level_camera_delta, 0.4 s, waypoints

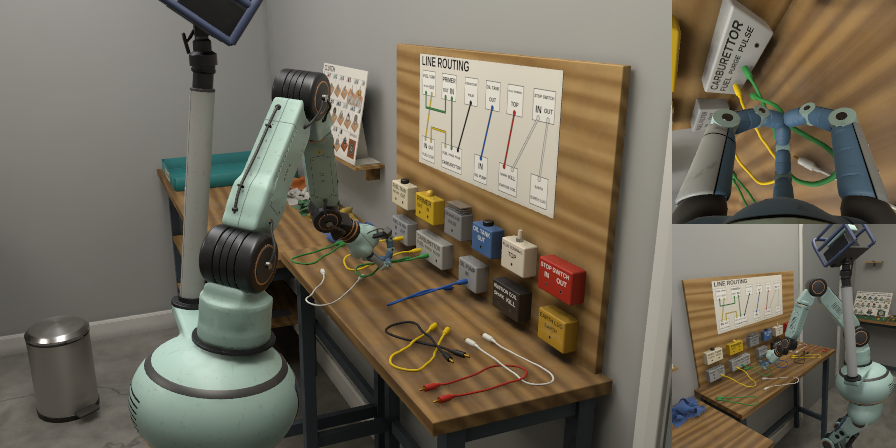R 122 652 1772, 64 65 40, -55 76 -34, 0, tips 0 -8 134, 9 3 133, -7 3 134. Base. Camera 714, -1 29 96, 100 2 0

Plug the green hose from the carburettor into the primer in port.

R502502481499532502499t500508494i488495492m512495491
